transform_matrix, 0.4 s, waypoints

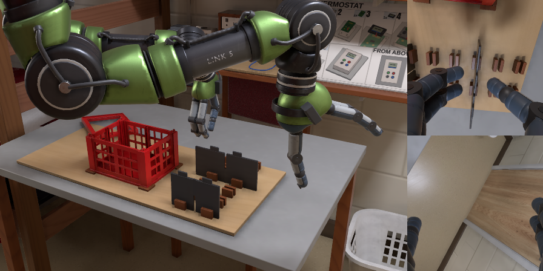R 593 -320 278, 59 -11 -80, 79 -15 60, 126, tips 0 -75 146, 12 74 147, -12 74 147. L 541 119 159, -1 -1 -100, 80 60 -1, 28, tips 0 23 145, 12 -22 147, -12 -22 147. Base. Camera 122 -867 626, 35 84 -41, 92 -39 -1
right matrix: 0.189 0.786 0.588 0.593 0.982 -0.153 -0.111 -0.320 0.002 0.599 -0.801 0.278; gripper: 0.126; thumb: 0.000 -0.075 0.146; index: 0.012 0.074 0.147; middle: -0.012 0.074 0.147
left matrix: -0.604 0.797 -0.008 0.541 0.797 0.604 -0.007 0.119 0.000 -0.011 -1.000 0.159; gripper: 0.028; thumb: 0.000 0.023 0.145; index: 0.012 -0.022 0.147; middle: -0.012 -0.022 0.147
base: 0.000 0.000 0.000

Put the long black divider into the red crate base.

right matrix: 0.189 0.786 0.589 0.592 0.982 -0.153 -0.111 -0.320 0.003 0.600 -0.800 0.279
left matrix: -0.602 0.799 0.000 0.550 0.799 0.602 0.004 0.115 0.003 0.002 -1.000 0.095; thumb: 0.000 0.024 0.145
